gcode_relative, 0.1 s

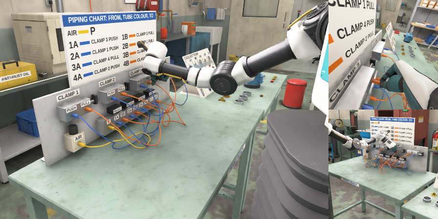R 536 -633 182, 39 -23 -89, -49 -87 1, 0, tips 11 42 125, 16 55 126, 6 44 69, -10 41 61, -21 40 56. Base. Camera 353 537 528, 10 -92 -38, -99 -11 1

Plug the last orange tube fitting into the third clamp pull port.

G91 G1 X-1.3 Y1.2 Z-0.4
